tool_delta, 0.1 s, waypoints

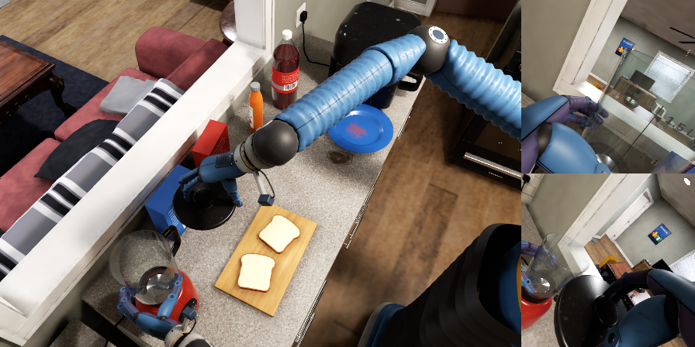R -115 773 473, -17 98 1, -98 -17 7, 94, tips 15 -13 143, 24 96 142, 6 97 142, -9 36 58. L -275 956 343, -15 29 95, 99 0 16, 116, tips 15 19 141, 23 -115 140, 6 -113 141, -10 -109 137. Camera 1187, -1 82 57, 100 2 0

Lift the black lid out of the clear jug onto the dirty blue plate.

R457463494501500501485t501521504i499489500m500488499r500500500 L500500500500500501487t501481504i500512502m500508501r500504501
